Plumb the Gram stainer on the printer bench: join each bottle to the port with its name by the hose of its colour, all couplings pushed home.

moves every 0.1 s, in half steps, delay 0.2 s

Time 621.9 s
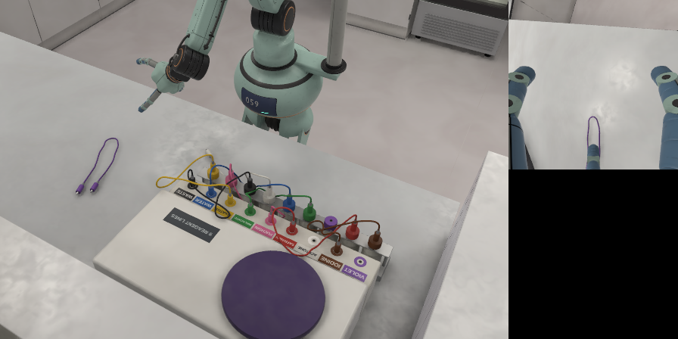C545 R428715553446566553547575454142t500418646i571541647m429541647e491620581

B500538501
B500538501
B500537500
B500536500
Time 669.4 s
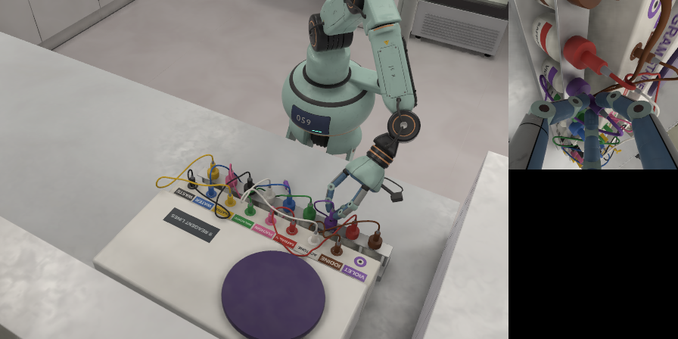C545 R549724439441569458439428468011t500486647i512505647m488505646e570632535

R500504500
R500504500
R500506500
hold
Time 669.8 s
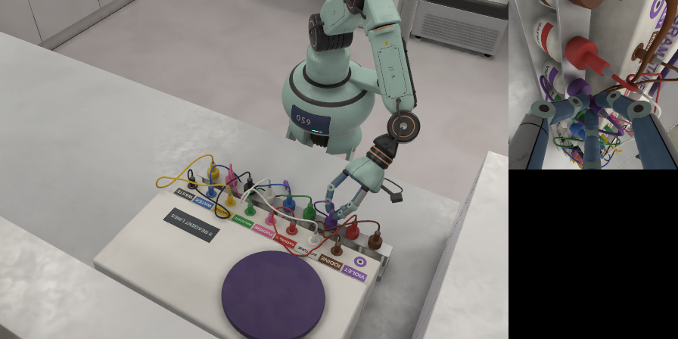C545 R549725439441569458439428468011t500486647i512505647m488505646e570632535

R500504500
R500506500
hold
R499506499
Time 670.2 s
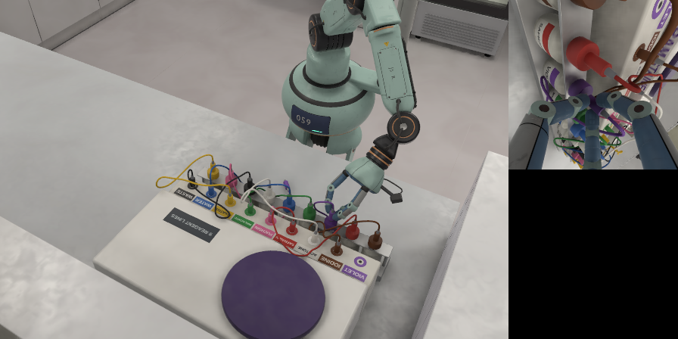C545 R549725439441569458439428468011t500486647i512506647m488506647e570632535

R499508499
R499508499
R499508499
R499510499
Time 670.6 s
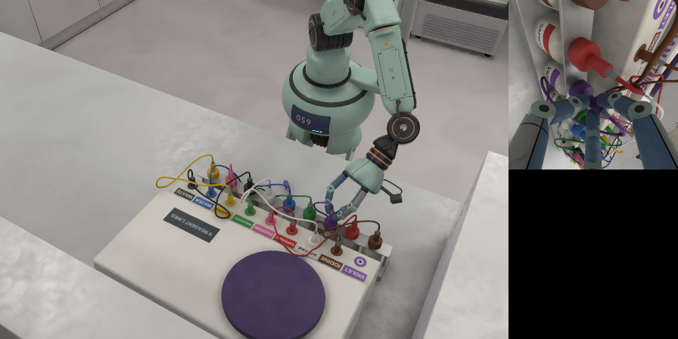C545 R549726439441569458439428468011t500486647i513506647m488506647e570633534

R500500500
hold
R499500499
hold
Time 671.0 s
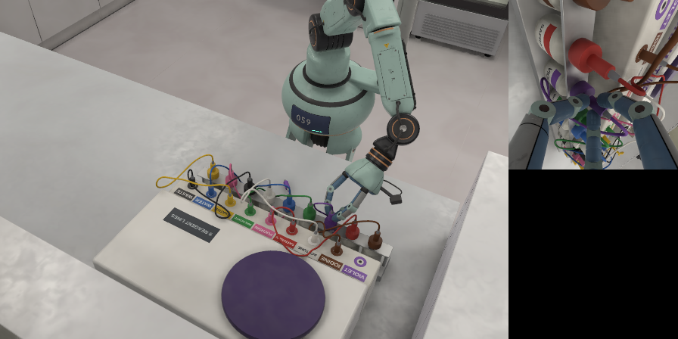C545 R549726439441569458439428468012t500486647i513506647m488507647e570633534

hold
hold
Ri496499498m505499498
Ri506504500m494503499
Ri506503499
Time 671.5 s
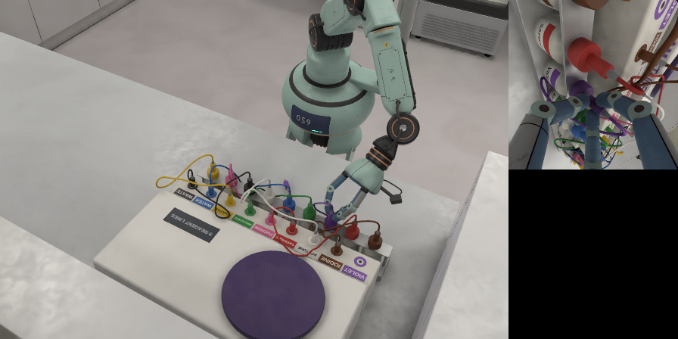C545 R549726439441569458439428468011t500486647i513506647m488506646e570633534

Ri505504499m494504499
Ri503502500m496503501
Ri500501500m499501501
Ri499500500m501500501
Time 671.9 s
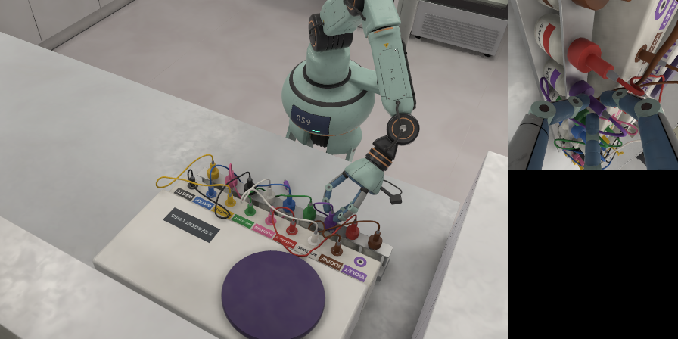C545 R549726439441569458439428468020t500486647i518509646m482509645e570633534

Ri498500500
Rm502500500
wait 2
R499494499506500497500t500494500i501501500m499500500
R496488499511500494500m499500500
R494482497515500493500
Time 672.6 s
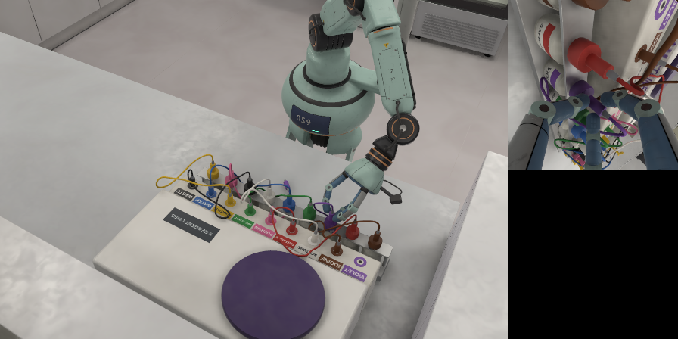C545 R549726439441569458439428467019t500486647i517509647m483510646e570633534

R496482496517500491500
R497488497
hold
hold
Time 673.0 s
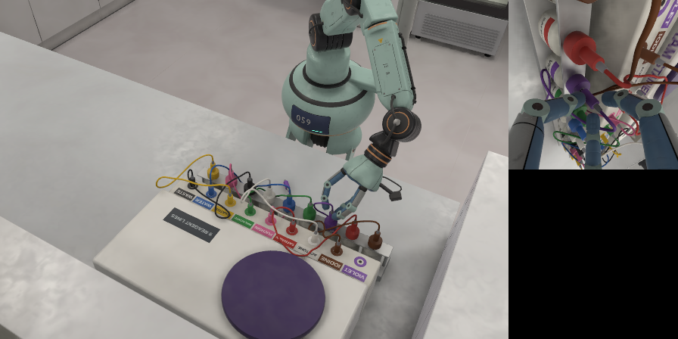C545 R548723439445576466435435460024t500480647i518510647m482510646e568632534

hold
Ri491495497m509495497
hold
Ri491495497m509495497
Ri491495497m509495497
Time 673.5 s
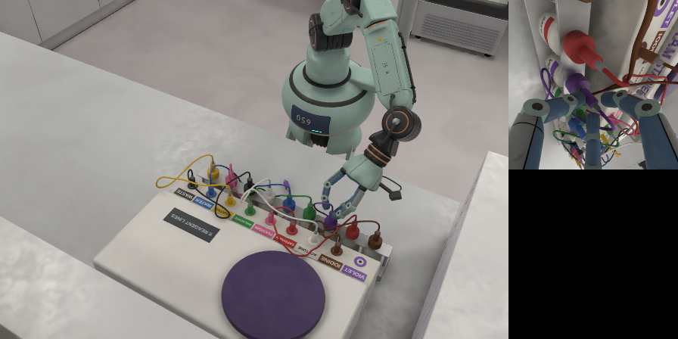C545 R548723439445576466435436460019t500480647i514508646m486508645e568632534

Ri492495497m508496497
Ri491495497m509496497
Ri490496496m510497496
hold
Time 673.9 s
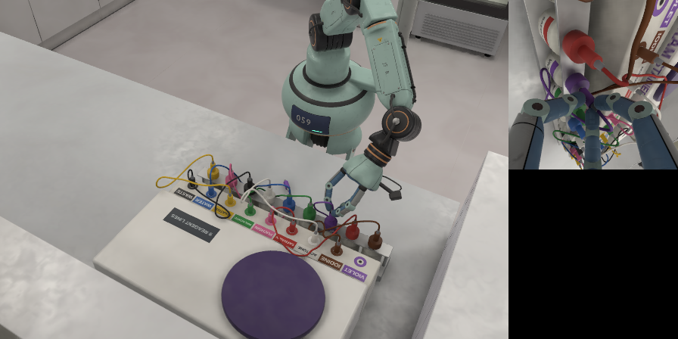C545 R548722439445576466435435460010t500481647i509504645m491504644e568632534

hold
R501504499
R503504500
R503506500
R501508501
R501510501
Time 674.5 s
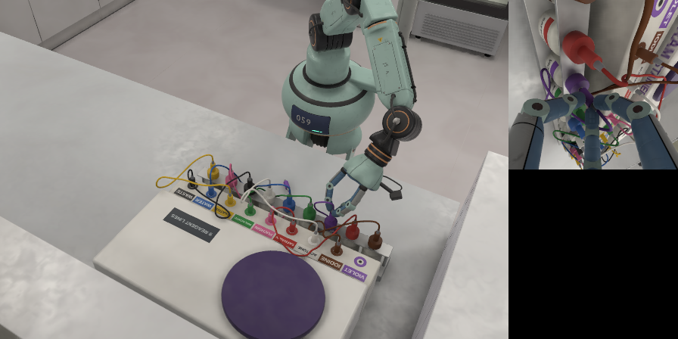C545 R548722439445576466435435460010t500481647i509504645m491503645e568632534

R503512500
R503514500
R500516500
R500518500
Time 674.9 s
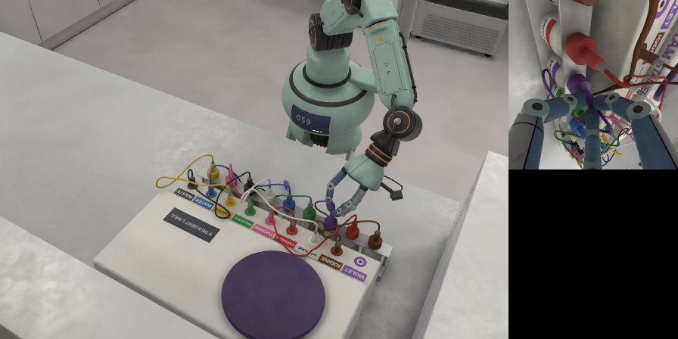C545 R548723439445576466435435460010t500481647i509504645m491504645e568632534

R499518499
R499518499
R500516500
R500516500
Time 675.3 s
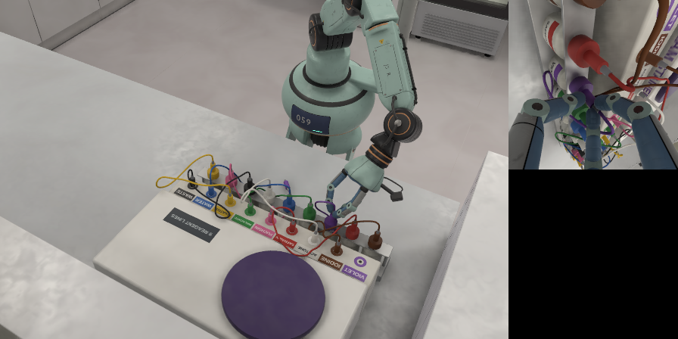C545 R549724439445576466435435461011t500481647i509505645m491505645e569633534

R500518500i490494495m509494495
hold
hold
hold
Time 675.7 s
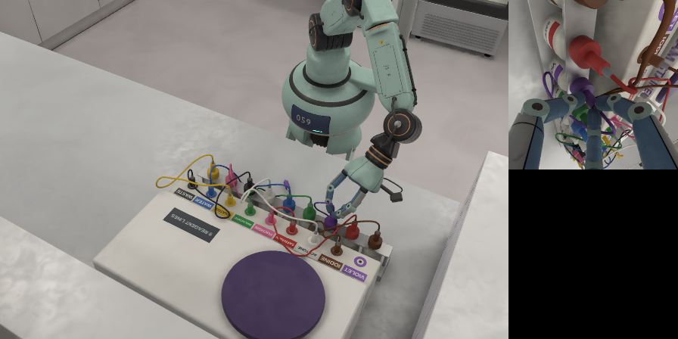C545 R549725439445576466435435461012t500481647i509507646m491507645e569633534

R499508499
R500502497
R501498499
R500494500
